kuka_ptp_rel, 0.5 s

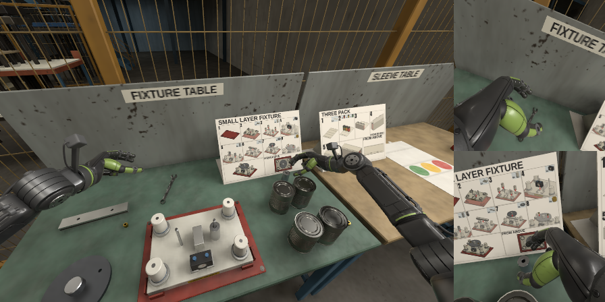R joints 48 45 -36 64 91 -50 14, 640 -295 98, 8 70 -71, 99 -11 0, 56, tips 15 12 124, 24 82 125, 6 83 125, -10 40 66, -22 39 60. L joints 16 70 -10 126 41 -54 108, 515 301 232, 55 -61 -57, -74 -68 1, 63, tips 15 -8 124, 24 -86 125, 6 -86 125, -10 -40 66, -21 -39 59. Torso joints 440. Base. Camera 110 0 584, 80 0 -60, 0 -100 0

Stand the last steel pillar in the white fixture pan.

R: PTP_REL {A1 -0.24, A2 -2.50, A3 0.10, A4 -3.47, A5 0.32, A6 0.64, A7 -3.30}
R: GRIP(56.3)
L: PTP_REL {A1 0.01, A2 -0.05, A3 -0.03, A4 0.07, A5 -0.08, A6 -0.08, A7 0.05}
L: GRIP(63.4)
